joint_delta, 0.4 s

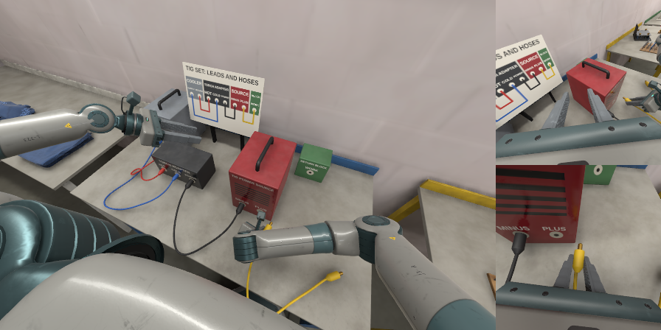R joints 52 -2 -114 106 20 -103 -54, 407 83 889, 55 -9 -83, -15 -99 1, 24. L joints 102 103 -114 129 -75 27 -29, 488 406 1227, 65 -54 -53, -64 -77 0, 46. Torso joints 928. Base. Head 25 50. Camera 124 36 1649, 58 27 -77, 42 -91 0

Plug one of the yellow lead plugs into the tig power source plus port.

R521456495441527589425490 L499499500501497499503500 B500500500 E499500
